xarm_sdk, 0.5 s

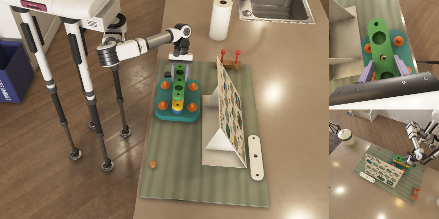R 640 -144 154, 13 -49 -86, -97 -25 0, 54. Base. Camera 929 -1231 1226, -21 62 -76, 95 33 1
arm.set_servo_cartesian([640.1, -144.1, 153.7, -180.0, -30.4, -75.6])
arm.set_gripper_position(415)
base.move(0.0, 0.0, 0.0)

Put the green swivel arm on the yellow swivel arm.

arm.set_servo_cartesian([640.2, -144.6, 141.3, -179.9, -30.4, -75.6])
arm.set_gripper_position(338)
